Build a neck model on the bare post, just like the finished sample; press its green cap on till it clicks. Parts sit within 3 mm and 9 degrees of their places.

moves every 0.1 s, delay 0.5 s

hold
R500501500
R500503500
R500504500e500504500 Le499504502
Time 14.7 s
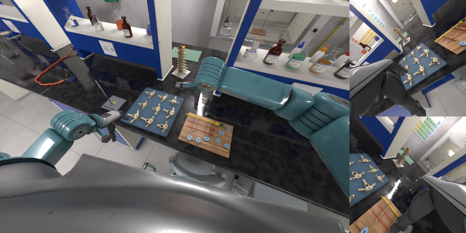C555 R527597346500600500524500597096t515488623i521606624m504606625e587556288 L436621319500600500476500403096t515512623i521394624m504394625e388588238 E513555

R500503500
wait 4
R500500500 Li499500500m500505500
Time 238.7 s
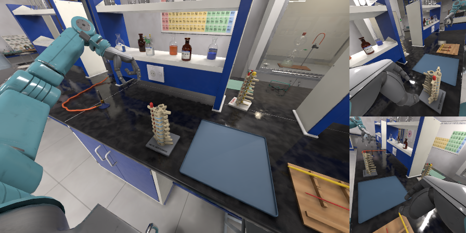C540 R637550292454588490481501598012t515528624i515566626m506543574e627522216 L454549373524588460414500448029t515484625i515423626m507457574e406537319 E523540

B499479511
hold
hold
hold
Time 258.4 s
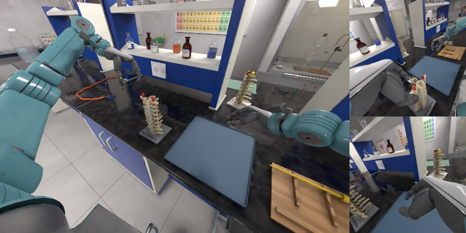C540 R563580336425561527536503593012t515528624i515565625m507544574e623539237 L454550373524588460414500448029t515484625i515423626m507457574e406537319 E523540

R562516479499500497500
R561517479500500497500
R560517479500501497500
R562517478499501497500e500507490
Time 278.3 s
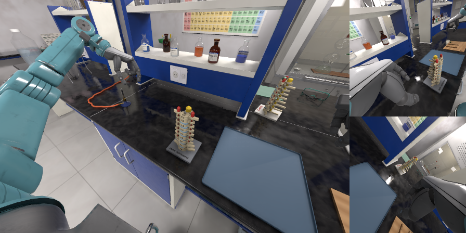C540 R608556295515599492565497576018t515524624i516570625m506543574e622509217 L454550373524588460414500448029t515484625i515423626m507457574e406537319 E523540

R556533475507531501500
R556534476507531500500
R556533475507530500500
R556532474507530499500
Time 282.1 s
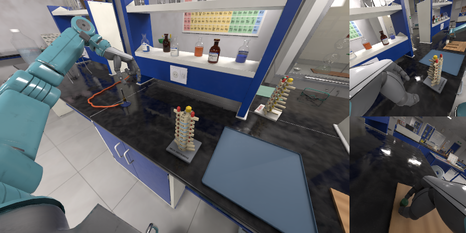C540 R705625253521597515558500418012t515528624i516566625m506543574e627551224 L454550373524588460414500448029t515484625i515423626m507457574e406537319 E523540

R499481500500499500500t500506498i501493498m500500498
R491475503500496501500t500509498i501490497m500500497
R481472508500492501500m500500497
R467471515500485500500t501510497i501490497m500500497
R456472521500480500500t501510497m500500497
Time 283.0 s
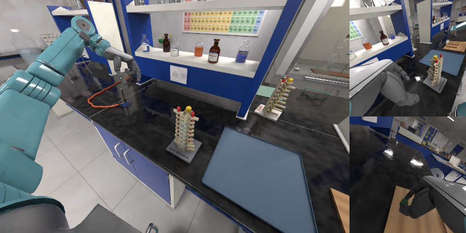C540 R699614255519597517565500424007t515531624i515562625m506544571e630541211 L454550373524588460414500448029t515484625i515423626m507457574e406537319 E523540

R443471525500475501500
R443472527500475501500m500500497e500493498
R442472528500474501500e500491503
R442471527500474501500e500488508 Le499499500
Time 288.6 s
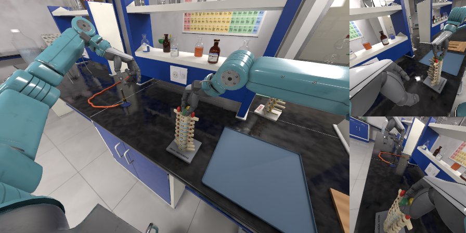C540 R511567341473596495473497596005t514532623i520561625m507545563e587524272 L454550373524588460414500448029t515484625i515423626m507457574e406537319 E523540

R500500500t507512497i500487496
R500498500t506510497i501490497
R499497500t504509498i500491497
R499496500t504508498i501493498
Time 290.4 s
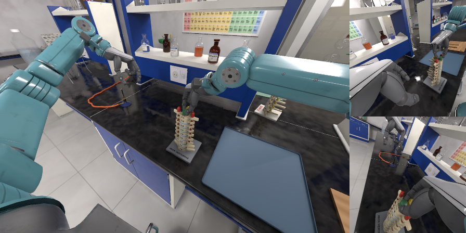C540 R511565341473596495473498596009t516529624i515563625m507544564e586523272 L454550373524588460414500448029t515484625i515423626m507457574e406537319 E523540

R523478480m499500506e523487483
R532485471m499500506e533487475
R531491471m500499504e532492475
R524494476m500500502e525498480
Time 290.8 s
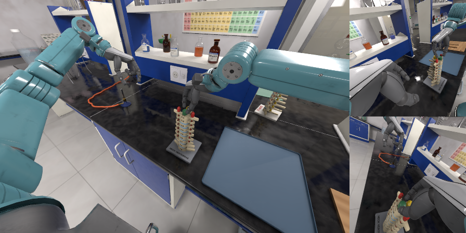C540 R512561340473596495473498596015t516526624i515567625m507544564e587521271 L454550373524588460414500448029t515484625i515423626m507457574e406537319 E523540

R515496485m500500502
R509498492
R504499497
hold
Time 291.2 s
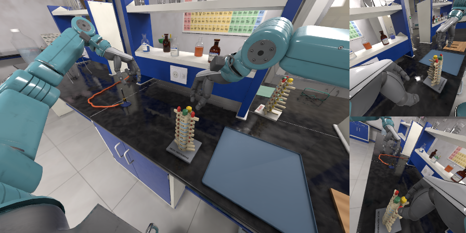C540 R522552331473596495473497596017t516524624i515569625m506543572e599516262 L454550373524588460414500448029t515484625i515423626m507457574e406537319 E523540

R500500500
hold
R502500500
R509501498
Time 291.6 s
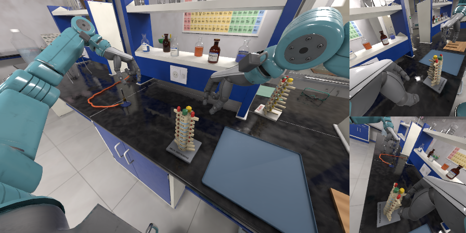C540 R528551325473596495473497596017t516524624i515569625m506543574e603516258 L454550373524588460414500448029t515484625i515423626m507457574e406537319 E523540

R519501495499501501500
R537500490499501502500
R553499485499501503500
R563499482499501503500e534513460
R566499481498501503500
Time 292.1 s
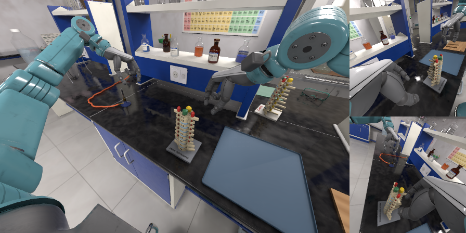C540 R529551325473596495473498596017t516524624i515569625m506543574e604516257 L454550373524588460414500448029t515484625i515423626m507457574e406537319 E523540

R566499481498501503500
R567501481498501503500
R567501481498501504500
R566501480498501504500e512511465 Le500500500
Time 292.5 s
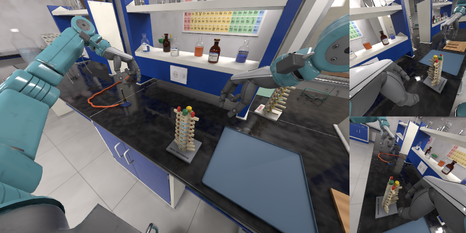C540 R546551320470595494475498597017t516524624i515569625m506543574e617522244 L454550373524588460414500448029t515484625i515423626m507457574e406536319 E523540

R565501480498501503500e509508469
R565500480499501503500e506508476
R565500481498501503500e504506482
R565500482498501503500e502503490
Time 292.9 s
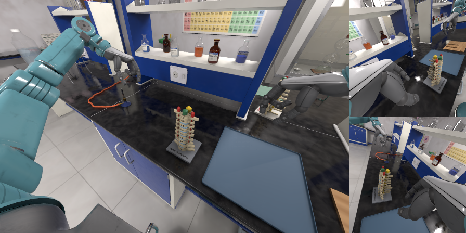C540 R574551312465593493476498597017t516524624i515569625m506543574e626530227 L454550373524588460414500448029t515484625i515423626m507457574e406537319 E523540

R564500482498501503500e501501496
R561501483498502502500e500499501
R549501487499501501500
R535501491499500501500
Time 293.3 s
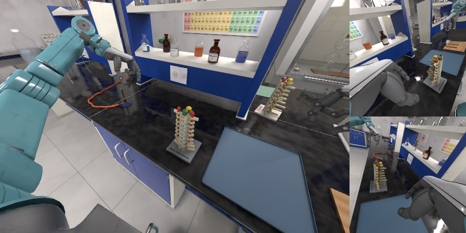C540 R602551303459591492478499598017t516524624i515569625m506543574e629533215 L454550373524588460414500448029t515484625i515423626m507457574e406537319 E523540

R521500495
R511499498499501500500
R505499499
hold
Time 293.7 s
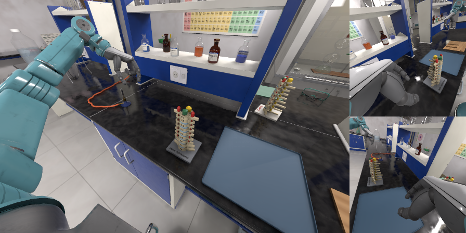C540 R629551295455589491480499598017t516524624i515569625m506543574e629533215 L454550373524588460414500448029t515484625i515423626m507457574e406536319 E523540

R500500500
hold
L501500500500501500500t500497500i500504500
L508501497501504500500t500494500i500506500
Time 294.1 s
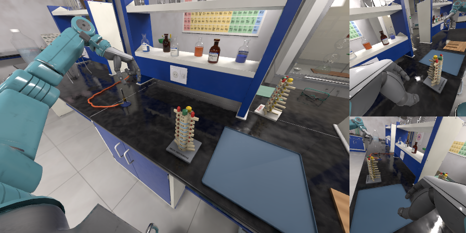C540 R637551292453588491481500598017t516524624i515569625m506543574e629532218 L454550373524588460414500448029t515484625i515423626m507457574e406536319 E523540

L517502493501508500500i500506500
L532504487502516500500t500498500i500502500
L546507481503524500500t500495499i500506499m500500499
L557509477504529500500t500498500i500501500m499500500
L563509475504532500500
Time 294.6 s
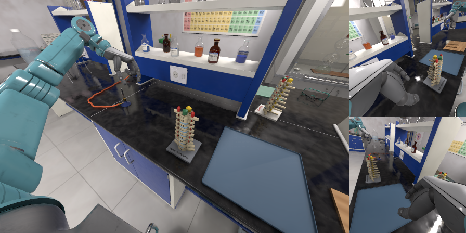C540 R637551292454588491481500598017t516524624i515569625m506543574e629532218 L454550373524588460414500449026t515482625i515425626m507457574e406537319 E523540

L565509472504534500500m500500501
L565509472504533500500
L563508473504531500500
L558507476504529500500e562491503
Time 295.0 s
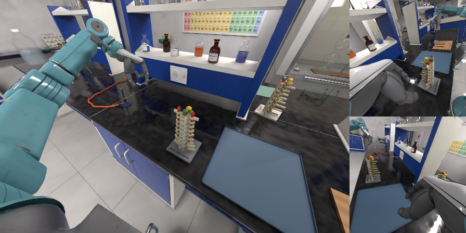C540 R637551292454588491481500598017t516524624i515569625m506543574e629532218 L470552366512590458403501475018t515477624i515431625m507457574e416538324 E523540

L545506481503523500500e551491498
L532504486502516500500e538493496
L518503491501510500500
L510501496501505500500
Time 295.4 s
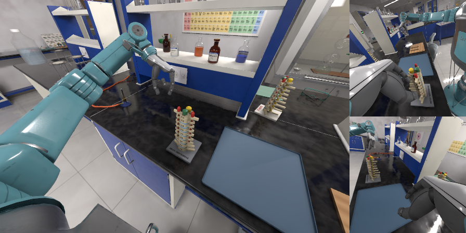C540 R637551292454588491481500598017t516524624i515569625m506543574e629532218 L496556355493593463403502523018t515477625i515430626m506457574e441539330 E523540

L504500499501502500500
hold
L500500500
hold
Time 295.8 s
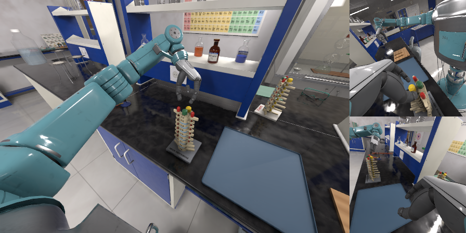C540 R637551292454588491481500598017t516524624i515569625m506543574e629532218 L513558347482594470415500552018t515477625i515430626m506457574e458535328 E523540

L500501500
L500507499
L501514499
L501517499499500499500
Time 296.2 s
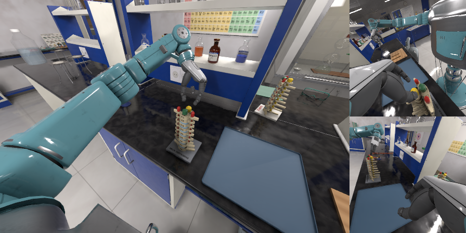C540 R637550292454588491481500598017t516524624i515569625m506543574e629532218 L515558346481594472416499555018t515477625i515430626m506457574e460535328 E523540

L501516499
L501513500500500500500
L501509500
L500505500
hold
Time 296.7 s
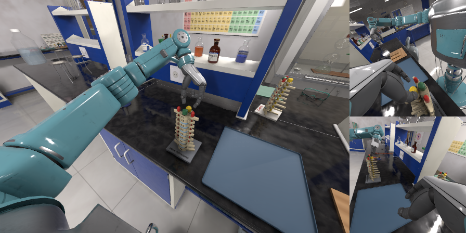C540 R637550292454588491481500598017t516524624i515569625m506543574e629532218 L515563346481594471416500555018t515477625i515430626m506457574e458538328 E523540

hold
hold
Lt500493500i500506500
hold
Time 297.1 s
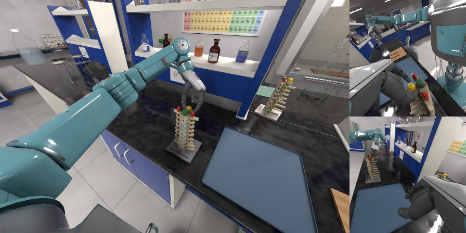C540 R637550292454588491481500598017t516524624i515569625m506543574e629532218 L516567346481594471416500555018t515477625i515430626m506457574e458541329 E523540

Lt500494500i500506500
Lt500494500i500506500
Lt500499499i500503499
Lt500495498i500506498m500500499
Lt501491497i501509497m500500497
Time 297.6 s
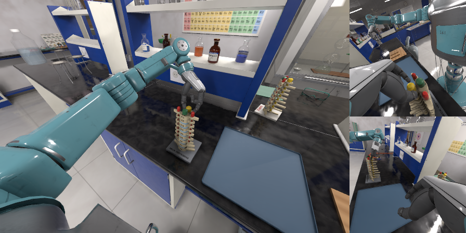C540 R637550292454588491481500598017t516524624i515569625m506543574e629532218 L516567346481594471416500555012t515472625i516434626m506457574e458541329 E523540

Lt501488497i501510497
Li502510497m500500497
Lm500500497
Lm500500497
